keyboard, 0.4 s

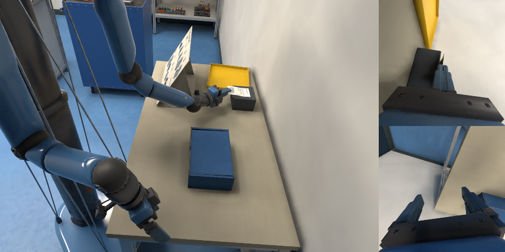R -45 657 338, 44 90 -1, -37 19 91, 94. L 236 714 1079, 79 3 62, 5 -100 -1, 0. Base. Camera 1677, 4 67 75, 100 -6 0

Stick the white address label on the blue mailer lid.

L> a6 r42 s5 j13 x1
